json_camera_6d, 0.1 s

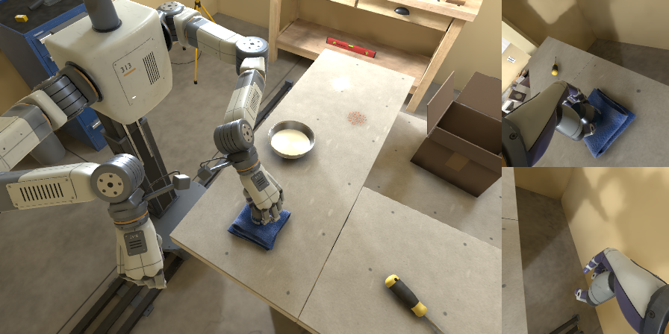R -183 211 630, 1 59 81, 25 78 -57, 22, tips 15 21 124, 15 72 126, 6 44 74, -10 40 66, -21 39 59. L 21 119 802, 1 59 81, -66 -61 45, 37, tips 15 -18 124, 21 -70 126, 4 -71 126, -12 -64 122, -27 -65 109. Base. Camera 1853, -1 -59 -81
{"right": {"position": [-0.183, 0.211, 0.630], "rotation": [0.969, -0.208, 0.135, 0.248, 0.783, -0.570], "gripper": 0.022, "thumb": [0.015, 0.021, 0.124], "index": [0.015, 0.072, 0.126], "middle": [0.006, 0.044, 0.074], "ring": [-0.010, 0.040, 0.066], "little": [-0.021, 0.039, 0.059]}, "left": {"position": [0.021, 0.119, 0.802], "rotation": [-0.755, 0.534, -0.381, -0.656, -0.606, 0.451], "gripper": 0.037, "thumb": [0.015, -0.018, 0.124], "index": [0.021, -0.070, 0.126], "middle": [0.004, -0.071, 0.126], "ring": [-0.012, -0.064, 0.122], "little": [-0.027, -0.065, 0.109]}, "base": [0.000, 0.000, 0.000]}

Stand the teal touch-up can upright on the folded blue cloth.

{"right": {"position": [-0.184, 0.211, 0.630], "rotation": [0.969, -0.209, 0.134, 0.248, 0.783, -0.570], "gripper": 0.022, "thumb": [0.015, 0.022, 0.124], "index": [0.015, 0.073, 0.126], "middle": [0.006, 0.044, 0.073], "ring": [-0.010, 0.040, 0.066], "little": [-0.021, 0.039, 0.059]}, "left": {"position": [0.021, 0.122, 0.806], "rotation": [-0.755, 0.533, -0.382, -0.656, -0.604, 0.452], "gripper": 0.022, "thumb": [0.018, -0.039, 0.120], "index": [0.021, -0.055, 0.122], "middle": [0.004, -0.062, 0.123], "ring": [-0.012, -0.064, 0.122], "little": [-0.027, -0.065, 0.109]}, "base": [0.000, 0.000, 0.000]}
